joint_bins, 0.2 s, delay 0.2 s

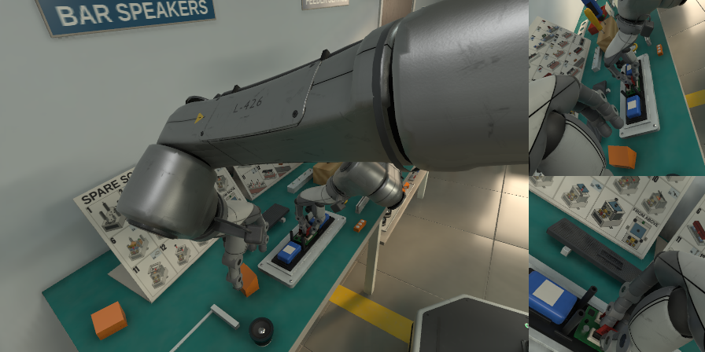R joints 63 0 -83 83 20 -94 107, 581 197 58, 8 2 -100, 98 -18 7, 1, tips 17 40 134, 25 56 135, 7 58 135, -11 45 63. L joints 84 89 -96 88 144 -63 -81, 566 486 218, 0 0 -100, -21 98 0, 66, tips 12 -10 134, 26 -92 135, 7 -92 135, -11 -44 71. Torso joints 706. Base. Camera 347 744 565, 48 -73 -49, -86 -49 -11

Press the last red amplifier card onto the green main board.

128 128 128 128 128 128 128 0 128 130 127 128 128 128 128 128 128 128 129 127 128 128 128 128 128 128 128 163 128 128 128 128 128 128 128 128 128 128 128 128 128 128 128 128
